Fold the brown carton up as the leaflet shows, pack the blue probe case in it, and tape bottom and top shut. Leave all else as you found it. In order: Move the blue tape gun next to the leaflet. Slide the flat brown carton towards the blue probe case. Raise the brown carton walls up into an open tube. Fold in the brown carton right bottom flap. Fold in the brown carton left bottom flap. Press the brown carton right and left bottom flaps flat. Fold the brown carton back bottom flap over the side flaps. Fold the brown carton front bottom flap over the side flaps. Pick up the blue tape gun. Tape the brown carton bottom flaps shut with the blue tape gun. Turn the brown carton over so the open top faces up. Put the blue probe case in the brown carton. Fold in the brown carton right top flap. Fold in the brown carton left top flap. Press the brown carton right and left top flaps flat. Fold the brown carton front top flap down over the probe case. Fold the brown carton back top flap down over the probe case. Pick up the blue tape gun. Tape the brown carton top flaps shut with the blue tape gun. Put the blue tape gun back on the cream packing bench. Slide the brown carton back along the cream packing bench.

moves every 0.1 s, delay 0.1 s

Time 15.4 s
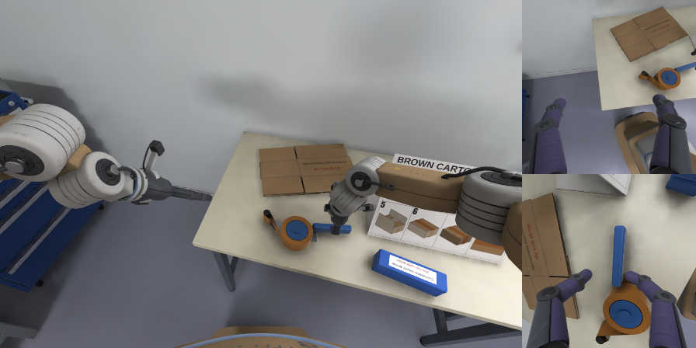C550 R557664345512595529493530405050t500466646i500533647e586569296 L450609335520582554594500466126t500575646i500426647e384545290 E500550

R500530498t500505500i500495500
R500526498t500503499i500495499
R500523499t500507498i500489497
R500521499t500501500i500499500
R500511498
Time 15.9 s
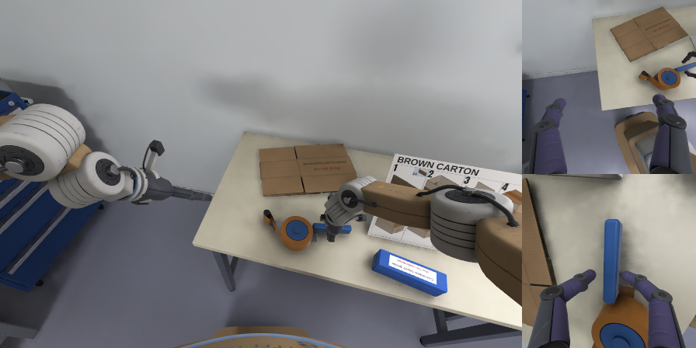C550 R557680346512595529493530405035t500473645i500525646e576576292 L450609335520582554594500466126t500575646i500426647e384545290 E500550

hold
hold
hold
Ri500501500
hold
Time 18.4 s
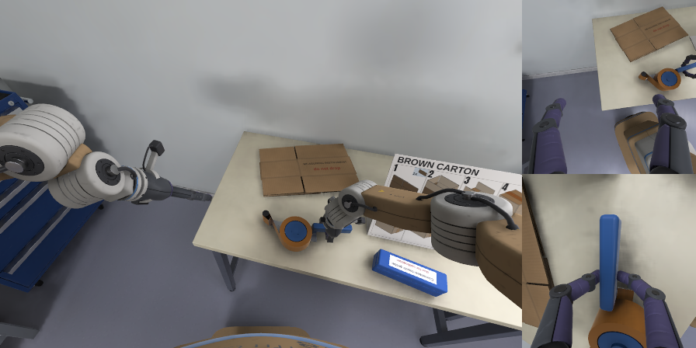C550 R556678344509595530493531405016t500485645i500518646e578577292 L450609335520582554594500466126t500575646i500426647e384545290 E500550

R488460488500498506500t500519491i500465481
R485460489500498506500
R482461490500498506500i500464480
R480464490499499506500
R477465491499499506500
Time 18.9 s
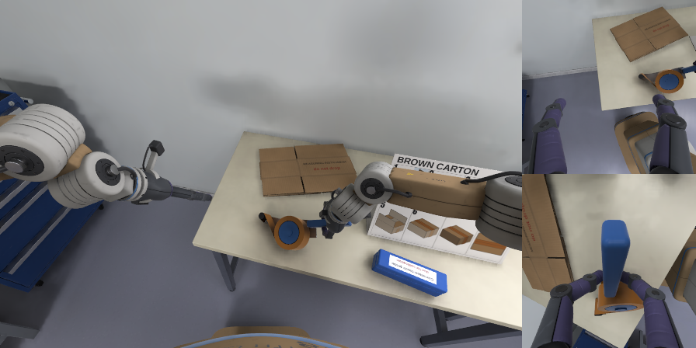C550 R547658338499595531493531405015t500486644i500518647e593568293 L450609335520582554594500466126t500575646i500426647e384545290 E500550

R474467492500498506500
R472468493500498507500
R469471493500498507500
R468474494500498506500
R466476495500498506500
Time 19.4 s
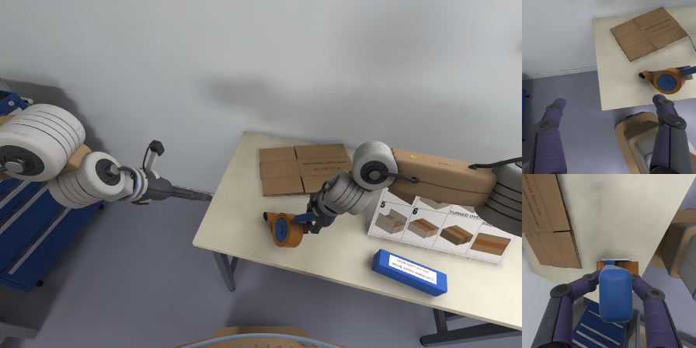C550 R532642335487594532493531405015t500486644i500518647e592564296 L450609335520582554594500466126t500575646i500426647e384545290 E500550

R465478495500498506500
R463480496500498506500
R464482497500499505500
R465481498
R469477499501500500500e468480511
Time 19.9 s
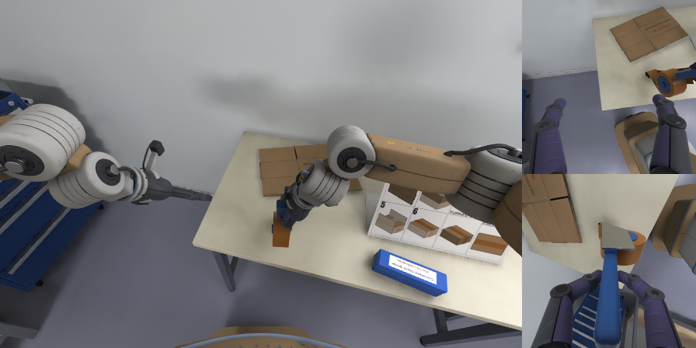C550 R512632333477592531493530405015t500485645i500517646e581561300 L450609334520582554594500466126t500575646i500426647e384545290 E500550

R481469499501499502500e485472511
R493465499501498506500
R501476499
R503490499500499503500
R501497499
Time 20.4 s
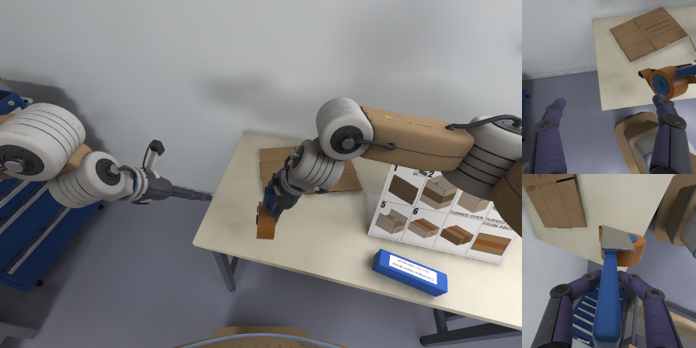C550 R505620334472591532493531405015t500485645i500517646e576552304 L450609334520582554594500465126t500575646i500426647e384544290 E500550

hold
hold
hold
hold
R502498499
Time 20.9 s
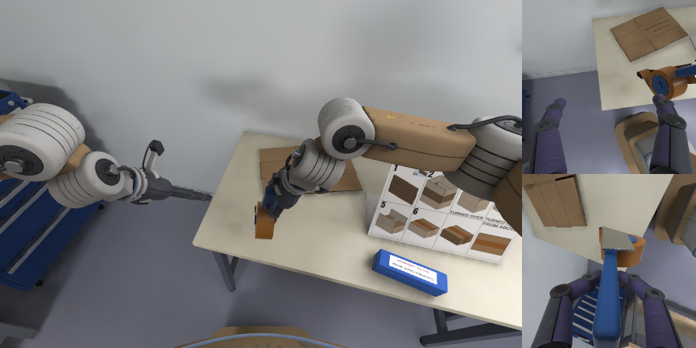C550 R505620334471591531493531405015t500485645i500517646e577552304 L450609334520582554594500466126t500575646i500426647e384544290 E500550

hold
hold
hold
R519481495500499500500e517477502
R538465492500498499500e536458501
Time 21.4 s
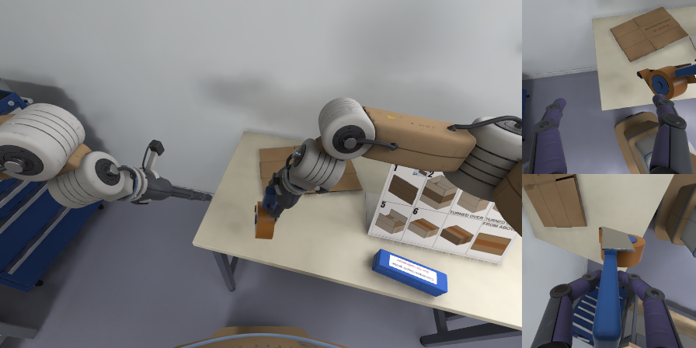C550 R506619333471591531493530405015t500485645i500517646e577552303 L450609334520582554594500466126t500575646i500426647e384544290 E500550

R548459491500497499500e545451496
R548460491500497499500e543459489 L502498498
R546459491499497499500e541461484
R544458491499497499500e541465479
R545460491499496499500e540470474
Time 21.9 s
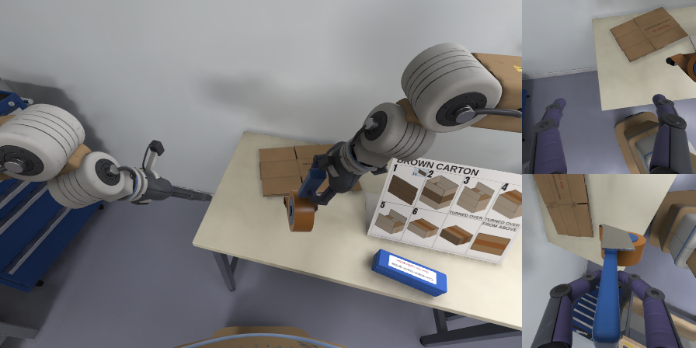C550 R529599330471591530499531405015t500485645i500517646e599531300 L450609335520582554594500466126t500575646i500426647e383545290 E500550

R545460491500496499500e539471469
R546458492500497499500e537471465
R546459491499497499500e531475464
R545459491499497499500e527476462
R545459491500497499500e522477461
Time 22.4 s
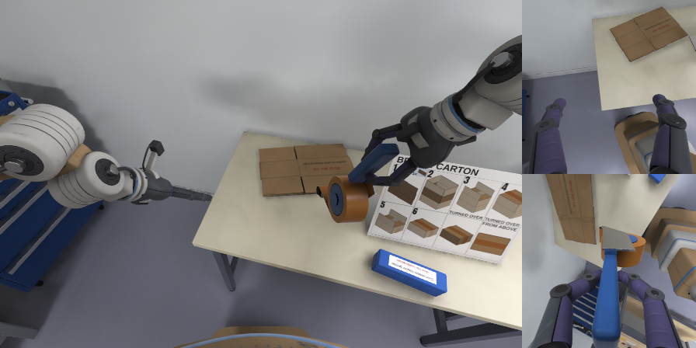C550 R554578326470591528505531405015t500485645i500517646e619515282 L449609335520582554594500466126t500575646i500426647e383545290 E500550

R544459492500497499500e518478461
R540462492499497499500e511478466
R525474494e505486480
R508489497e500494495
R500497500500500500500e499498501
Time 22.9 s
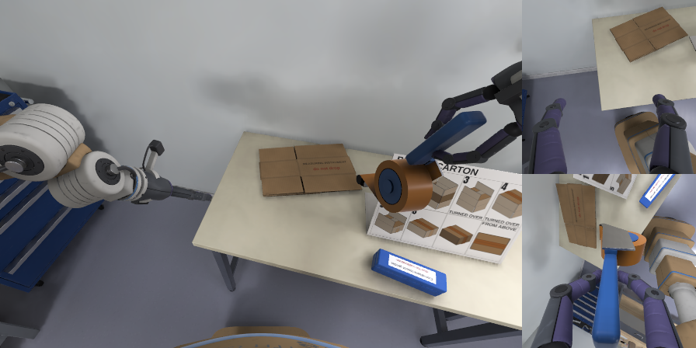C550 R572562323470592527509531405015t500485645i500517646e628505264 L449609335520582554594500466126t500575646i500426647e383545291 E500550

hold
hold
R500497497
hold
R499497498
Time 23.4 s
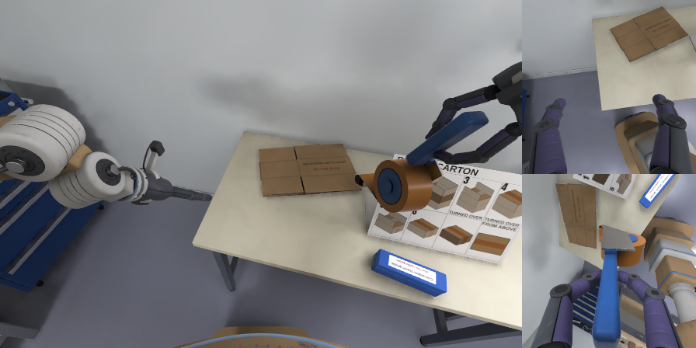C550 R572562323470592527509531405015t500485645i500517646e628505263 L449609335520582554594500466126t500575646i500426647e383545290 E500550

R498497498
hold
hold
hold
B501498497
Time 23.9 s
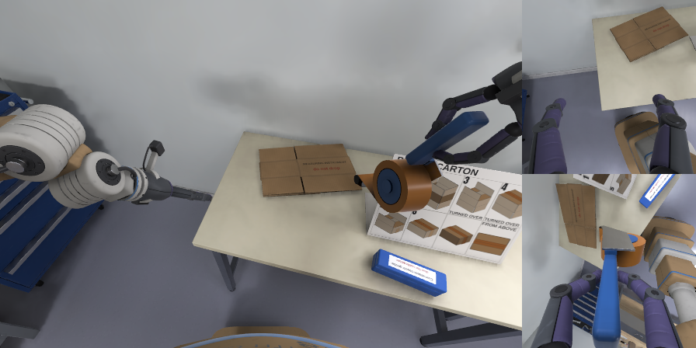C550 R572562322470592527509531405015t500485645i500517646e628505263 L449609335520582554594500466126t500575646i500426647e383545290 E500550

B505494486
B510488472
B515482458
B518477447
B521472436
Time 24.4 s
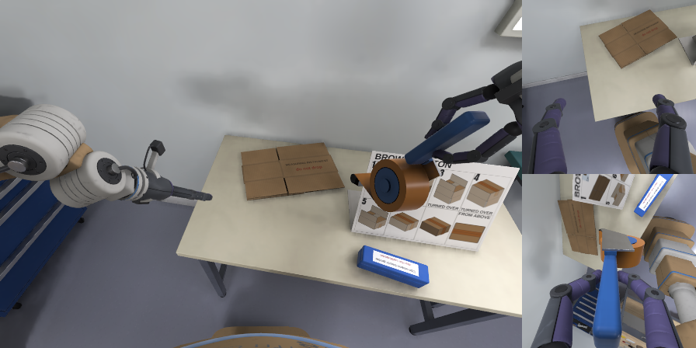C550 R572562323470592527509531405015t500485645i500517646e627505266 L450610335520582554594500465126t500575646i500426647e382545287 E500550

B523469430
B524468427
B524469429
B523470433
B520473440
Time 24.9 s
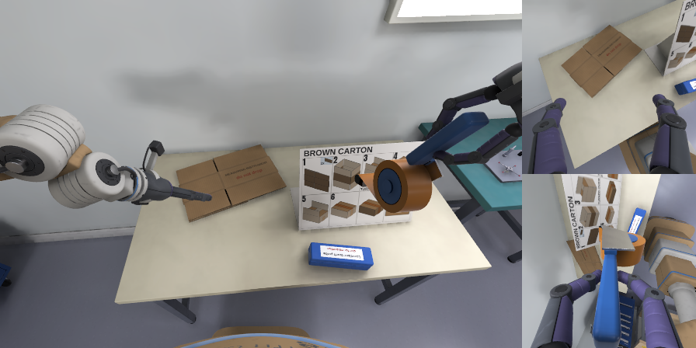C550 R572562322470591527509531405015t500485645i500517646e626505265 L449609334520582554594500466126t500575646i500426647e380545286 E500550

B517478450
B512484464
B508490477
hold
hold
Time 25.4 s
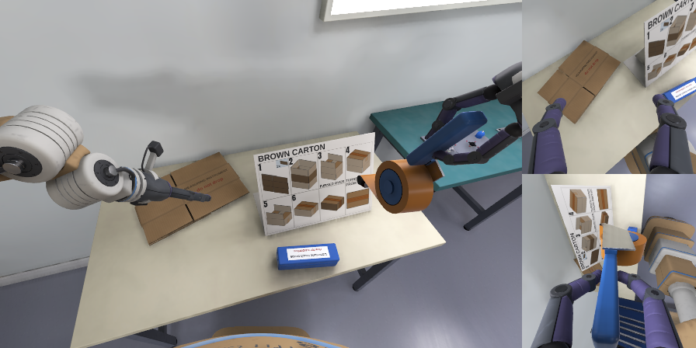C550 R571562322470591527509531405015t500485645i500517646e627505263 L449609334519582554594500466126t500575646i500426647e381545289 E500550

hold
hold
hold
L501499499
R499500498e499505504 L499502498
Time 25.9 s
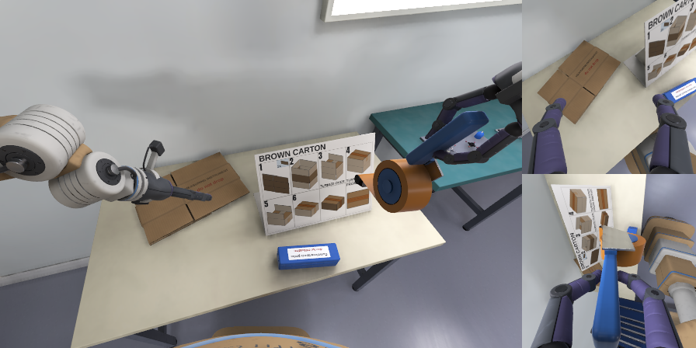C550 R572562323470592527509531405015t500485645i500517646e628505263 L449609335520582554594500466126t500575646i500426647e383545290 E500550

R498504498e499513506 L498506498e500512499
R498509498e499519507 L499510498e501518500
R499514498e499522507 L499514499e501521500
R499518498e500526506 L500519499e501524499
R499521498e500528506 L500523499e500527499
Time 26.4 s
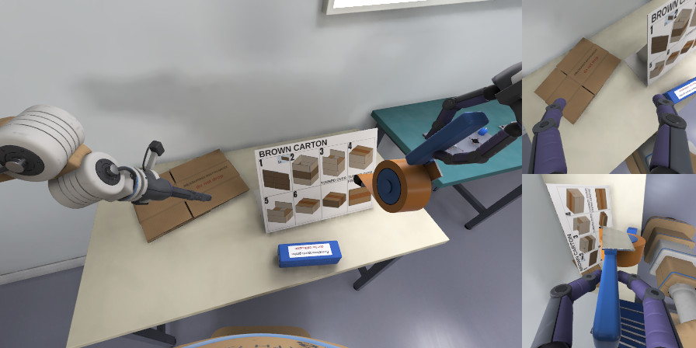C550 R572562322470592527509531405015t500485645i500517646e629507265 L449610335520582554594500466126t500575646i500426647e383546290 E500550

R499523498e500529506 L500524498e500528498
R499520499e499525505 L499521499e500525499
R499519499e499524504 L499520499e500524499
R499517498e499523504 L499518498e500522500
R499517498e499522504 L499518498e501522500
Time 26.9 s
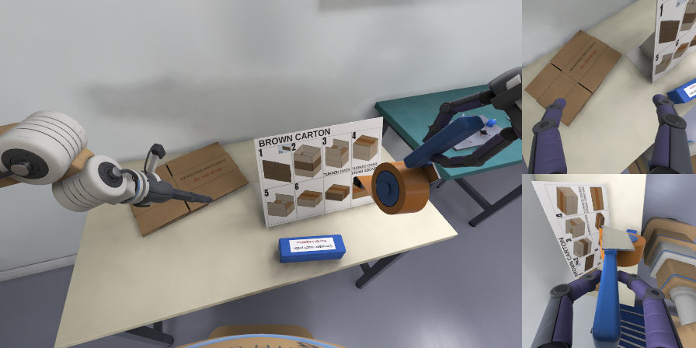C550 R572564322470592527509531405015t500485645i500517646e629511267 L449611334520582554594500466126t500575646i500426647e383549289 E500550

R500516498e499521503 L499518499e501522500
R499517498e499521503 L499519499e501522500
R499517499e499520502 L499518498e501522501
R499519499e499521502 L500520498e501524501
R499520498e499521502 L500521499e501525500
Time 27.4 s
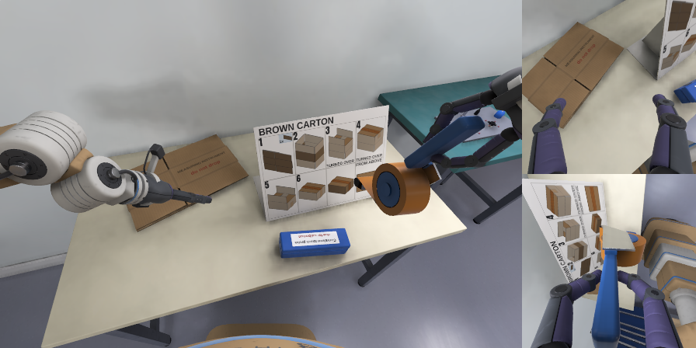C550 R572564322470592527509531405015t500485645i500517646e629511268 L449611334520582554594500466126t500575646i500426647e383549289 E500550

R499518498e499520502 L499519499e501522500
R500519498e499521502 L499520498e500523500
R500517499e499519502 L500518499e501522501
R499516499e499519502 L500518499e501522501
R499516499e499519502 L499518499e501522501
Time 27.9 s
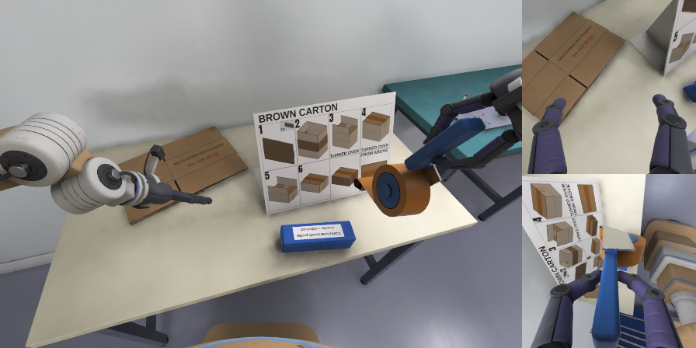C550 R572564322470592527509531405015t500485645i500517646e629512267 L449611334520582554594500466126t500575646i500426647e383551288 E500550

R499518498e499521502 L499520498e501523501
R499520498e499522502 L500521499e501524501
R499518498e499521502 L500519499e501523501
R500518499e499520502 L499519499e501523501
R500519499e499521502 L499520498e501524501
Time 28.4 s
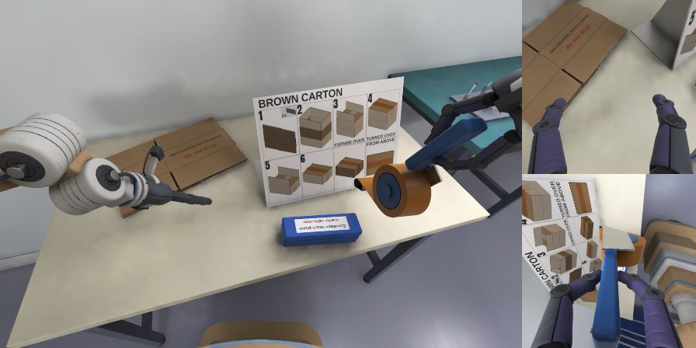C550 R572564321470592527509531405015t500485645i500517646e629511267 L449611333520582554594500466126t500575646i500426647e384551288 E500550

R499519498e499521502 L500521498e501525501
R499519498e499521502 L500520499e501525501
R499517498e499520502 L499517499e501523502
R499513498e498519503 L499515499e502521503
R499509499e498514503 L500511499e502516503
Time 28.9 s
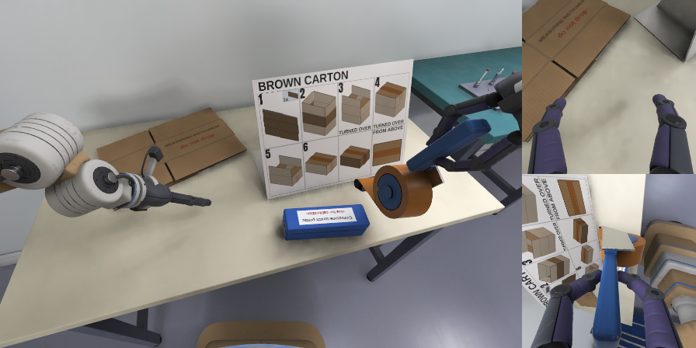C550 R572563320470592527509531405015t500485645i500517646e630511266 L449610332520582554594500465126t500575646i500426647e384552287 E500550

R500504499e499508502 L500505499e502510502
R500501498e499502501
hold
hold
R499498499
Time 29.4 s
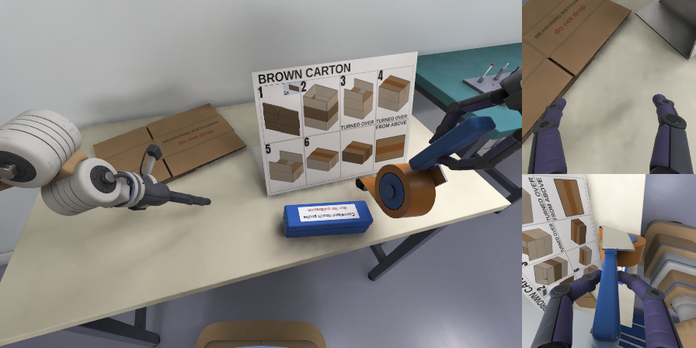C550 R572562319470592527509531405015t500485645i500517646e630512265 L449609331520582554594500465126t500575646i500426647e384553288 E500550

hold
R500500499
R501508500
R503516502e502505499
R502517501e502502497
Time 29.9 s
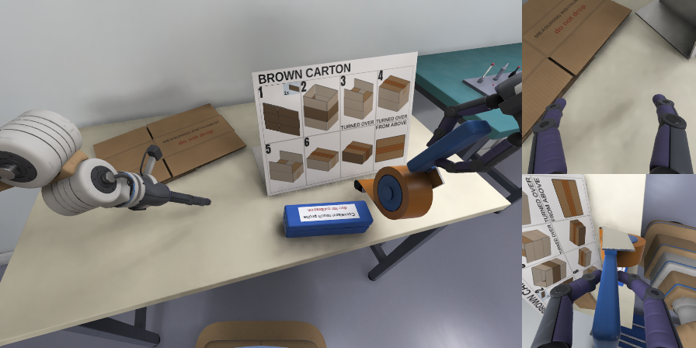C550 R572565320470592526509531405015t500485645i500517646e630513266 L449609331520582554594500466126t500575646i500426647e384553288 E500550

R502512500e502502497
R509506499e503501494
R518501500501501499500e504500491
R527500502501501498500e505499488
R534502503500501497500e505498487
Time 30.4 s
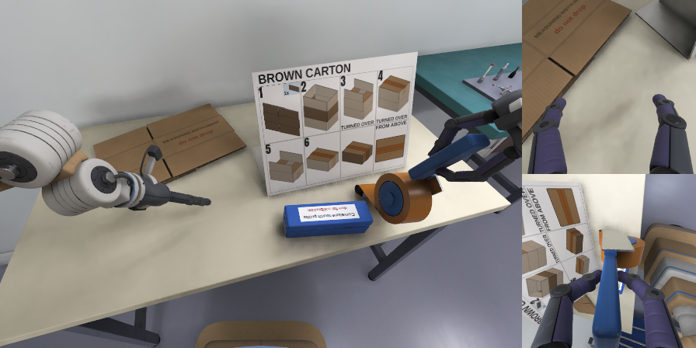C550 R578571321471592527509531405015t500485645i500517646e632514262 L449609331520582554594500466126t500575646i500426647e384553288 E500550

R538504505500501497500e504497488
R539507506500501497500e504501491
R540511506500501497500
R539515507500501497500
R537518508500501496500t500517492i500465479
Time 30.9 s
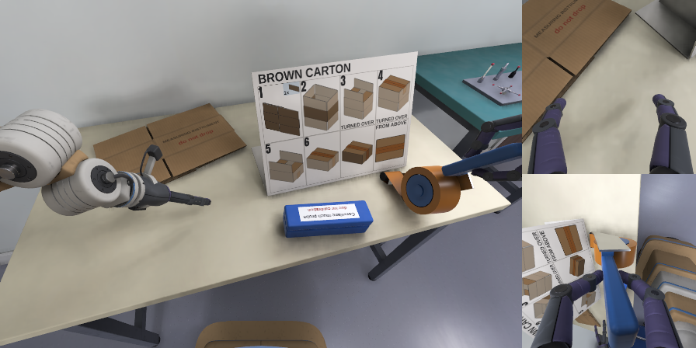C550 R600575325475593528509531405015t500486644i500518647e635515255 L449609332520582554594500466126t500575646i500426647e384553288 E500550

R534521508500502496500
R533526509499502496500
R532531509497502496500
R529535510496502495500t500524491i500470483
R527542509495502495500t500527489i500472485
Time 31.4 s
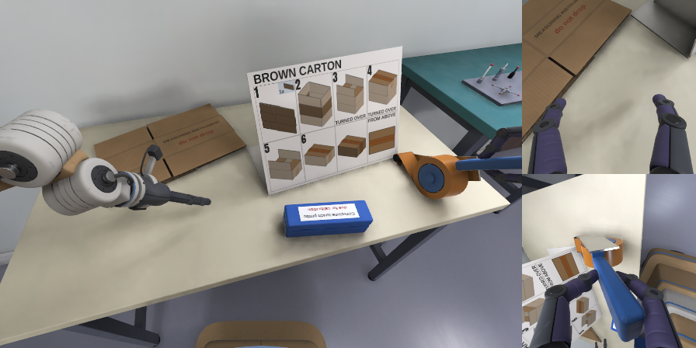C550 R618585332479592533509536407018t500477645i500511643e637521255 L450609332520582554594500466126t500575646i500426647e385554289 E500550

R525552511494502495500t500531488i500476488
R523556511492502495500
R502501502500500500500
hold
R500503500
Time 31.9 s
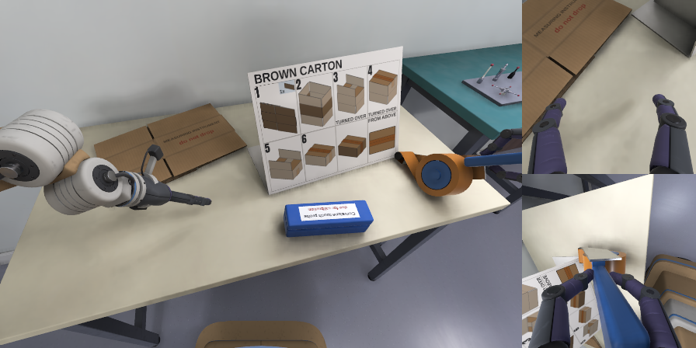C550 R624589335479590539509541409018t500472647i500507642e638523254 L449609332520582554594500466126t500575646i500426647e384553288 E500550

hold
hold
hold
R499502498 L500499499
R499500497
hold
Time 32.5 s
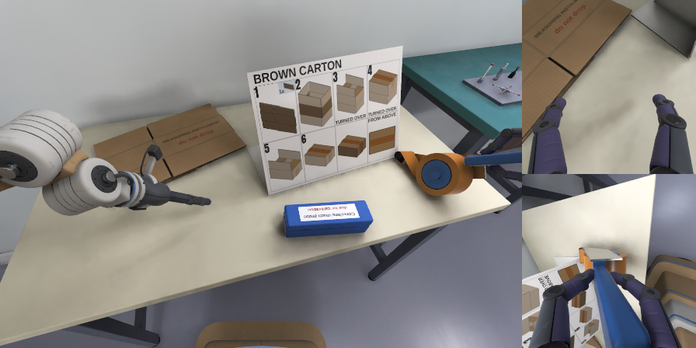C550 R624589335480590539509541409018t500472647i500506642e638523254 L449609332520582554594500466126t500575646i500426647e384553288 E500550

R496499496499500497500
R492497492502500494500
R489495489505499492500
R488494489507498491500
R487494491508501493500t500530488i500476487
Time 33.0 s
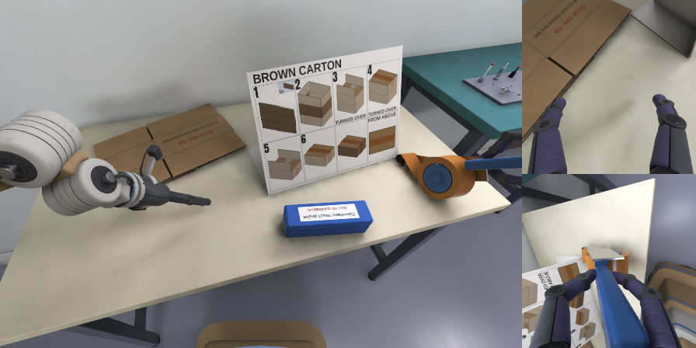C550 R621588332487588545513546412017t500476647i500509643e639526249 L449609332520582554594500466126t500575646i500426647e384553288 E500550

R484496493507508496500t500527489i500474486
R482497495506513498500i500471484
R481497496507515500500
R480497497507515500500
R479498499505515500500t500524490i500471483
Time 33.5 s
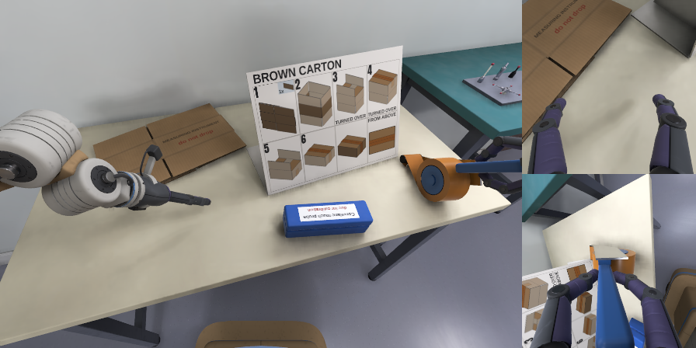C550 R613587330502582557500557418016t500478647i500511644e640529245 L449609332520582554594500466126t500575646i500426647e384553288 E500550

R478498502504516500500
R478499504503517499500e480469545
R477499505502517499500
R477499505502516499500
R481500504502513500500i500473485e463475543
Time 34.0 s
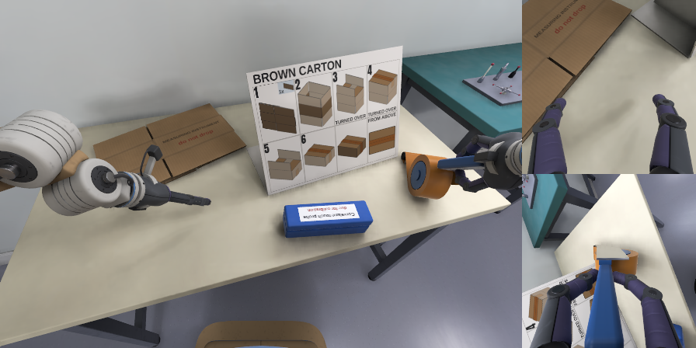C550 R602588332521578558477562425016t500478647i500510643e632516264 L449609332520582554594500466126t500575646i500426647e384553288 E500550

R488501503501508500500e472483527
R494502501501505500500e483491516
Ri500472484
hold
hold
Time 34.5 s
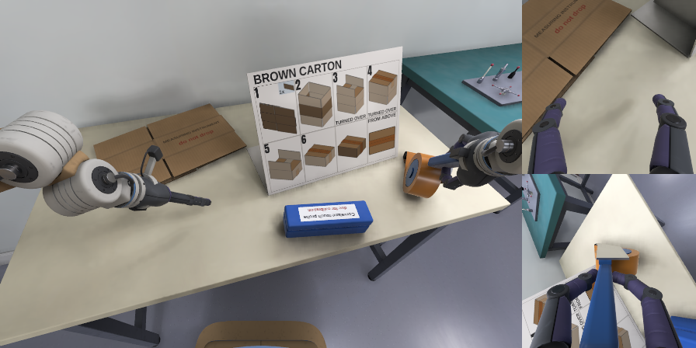C550 R598588334528577557469564430015t500477647i500509642e620508278 L449610332520582554594500466126t500575646i500426647e384554288 E500550

R500498499i500474485
hold
hold
hold
hold
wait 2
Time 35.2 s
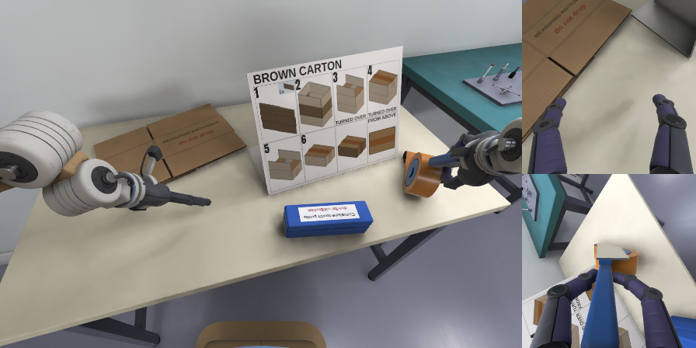C550 R598588334528577557469563429015t500478647i500510642e620508277 L449610331520582554594500466126t500575646i500426647e384553288 E500550

hold
R499497499
R499498499t500520493i500478489
Rt500508498i500491497
Rt500499500i500501500
Rt500497499i500503500
Rt500496499i500504500
Rt500490498i500516502
Rt500493499i500520503
Ri500516503
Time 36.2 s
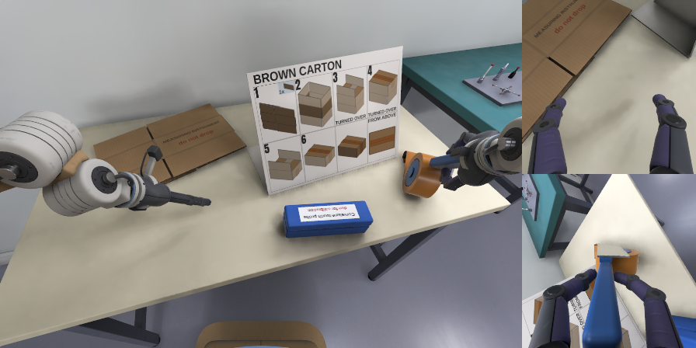C550 R598588334528577557469563429027t500472647i500515643e620508277 L449610332520582554594500466126t500575646i500426647e384553288 E500550

Rt500501500i500508502
Rt500501500
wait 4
R499499499
R499499500
hold
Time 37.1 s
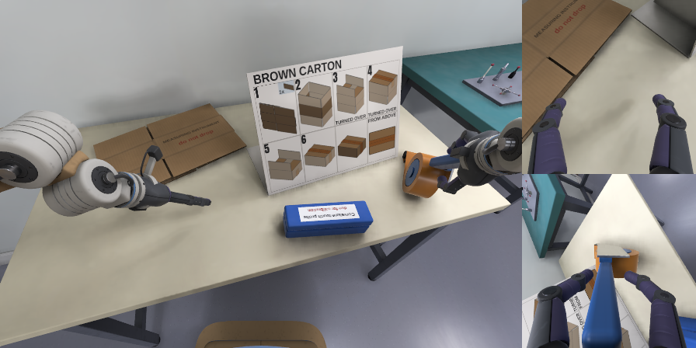C550 R598588334528577557469563429046t500468646i500531646e620508277 L449610332520582554594500466126t500575646i500426647e384553288 E500550

hold
hold
R496492492t500489500i500511500e495490500 L506497502499500501500e507495508
R491486487t500477500i500523500e489480499 L511495505e513487514
R482485492t500466500i500534500e479478507 L513495506498501502500e515484515
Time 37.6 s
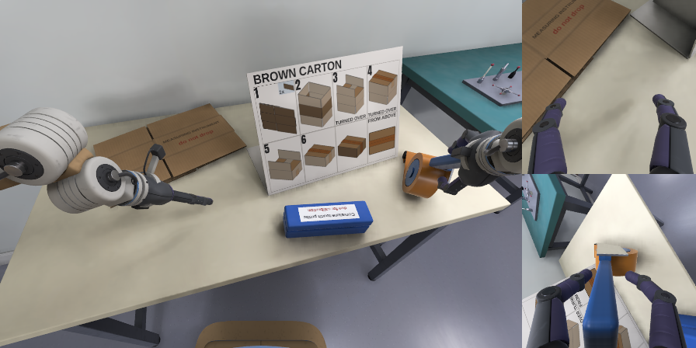C550 R597586332528577557469564429056t500463646i500535647e619506277 L451609332519583553594500465126t500575646i500426647e386553289 E500550

R472487499t500468500i500531501e467475515 L513495506e516483514
R464488505499499499500t500481500i500521500e456474519 L513495507498501502500e516483514
R461490508498495497500i500512499e457482518 L512495506e516484512
R461492507497484491500t500495499e465490514 L513494506498500501500e516483511
R463493504495473485500e473494509 L513494506498500502500e517483510
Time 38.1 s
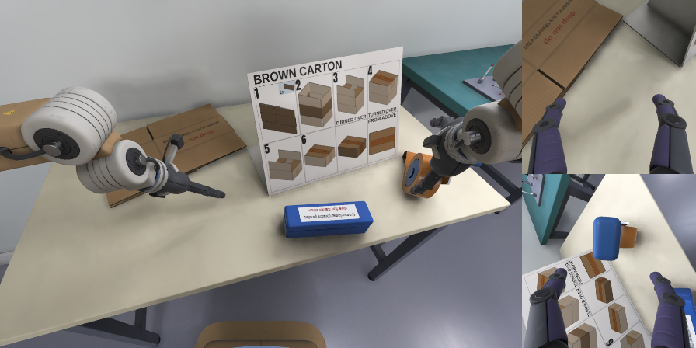C550 R578580334527577558482563425126t500427646i500573647e598492285 L459607337517585550593502464126t500575646i500426647e396541298 E500550

R465493502494468483500t500498500e479495506 L514495506498501502500e517483509
R466492503494468482500 L514494506498501502500e518484508
R465492503495468481500 L513494506e516482507
R465493502496468481500t500501500 L513495506498501501500e518484505
R465493502497468481500 L513495506498501502500e518486506
